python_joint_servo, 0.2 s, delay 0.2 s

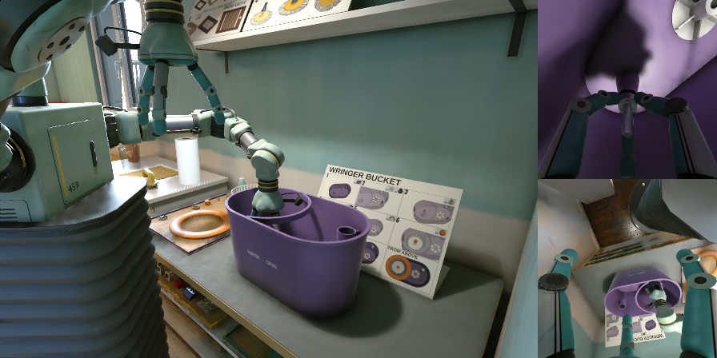R joints 124 31 -77 106 -106 141 120, 361 -129 1280, 0 0 -100, 0 100 0, 142, tips 0 -82 147, 71 41 147, -71 41 147. L joints 92 31 -108 93 -115 87 -29, 525 162 901, 0 0 -100, 42 -91 0, 22, tips 0 19 146, 16 -9 145, -17 -9 146. Torso joints 396. Base. Camera 511 -655 1332, 2 96 -29, 100 -2 -1
right.servo_j([2.163, 0.547, -1.336, 1.842, -1.849, 2.452, 2.101])
right.gripper.move(0.142)
right.move_thumb(0.000, -0.082, 0.147)
right.move_index(0.071, 0.041, 0.147)
right.move_middle(-0.071, 0.041, 0.147)
left.servo_j([1.600, 0.544, -1.881, 1.627, -2.008, 1.516, -0.504])
left.gripper.move(0.022)
left.move_thumb(0.000, 0.019, 0.146)
left.move_index(0.016, -0.009, 0.145)
left.move_middle(-0.017, -0.009, 0.146)
torso.move(0.396)
base.move(0.000, 0.000, 0.000)

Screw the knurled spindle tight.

left.servo_j([1.671, 0.519, -1.998, 1.622, -1.905, 1.409, -1.610])
left.gripper.move(0.008)
left.move_thumb(0.000, 0.013, 0.143)
left.move_index(0.009, -0.003, 0.141)
left.move_middle(-0.008, -0.004, 0.141)
